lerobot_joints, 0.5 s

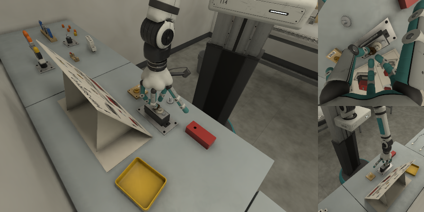R joints 12 48 112 0 20 -1, 516 -94 910, 0 0 -100, 98 -19 0, 21, tips 0 -19 147, 112 -36 130, 11 15 146, -11 15 146, -112 -37 129. Torso joints 853. Base. Camera 862 157 1334, -57 -39 -73, -59 81 3
{"j1.pos": 11.7, "j2.pos": 47.8, "j3.pos": 111.9, "j4.pos": -0.1, "j5.pos": 20.4, "j6.pos": -0.6, "grip.pos": 14, "thumb_x.pos": 0.0, "thumb_y.pos": -18.6, "thumb_z.pos": 146.9, "index_x.pos": 111.8, "index_y.pos": -36.3, "index_z.pos": 130.2, "middle_x.pos": 11.4, "middle_y.pos": 14.8, "middle_z.pos": 146.2, "ring_x.pos": -10.8, "ring_y.pos": 15.5, "ring_z.pos": 146.1, "little_x.pos": -112.3, "little_y.pos": -36.6, "little_z.pos": 129.4, "t1.pos": 852.6, "forward.pos": 0.0, "left.pos": 0.0, "turn_left.pos": 0.0}

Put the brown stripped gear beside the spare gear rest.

{"j1.pos": 11.7, "j2.pos": 49.5, "j3.pos": 111.1, "j4.pos": -0.1, "j5.pos": 19.4, "j6.pos": -0.6, "grip.pos": 14, "thumb_x.pos": 0.0, "thumb_y.pos": -19.4, "thumb_z.pos": 146.5, "index_x.pos": 113.6, "index_y.pos": -36.5, "index_z.pos": 128.3, "middle_x.pos": 11.5, "middle_y.pos": 14.8, "middle_z.pos": 146.2, "ring_x.pos": -10.9, "ring_y.pos": 15.5, "ring_z.pos": 146.1, "little_x.pos": -112.4, "little_y.pos": -36.7, "little_z.pos": 129.3, "t1.pos": 852.6, "forward.pos": 0.1, "left.pos": 0.0, "turn_left.pos": 0.0}
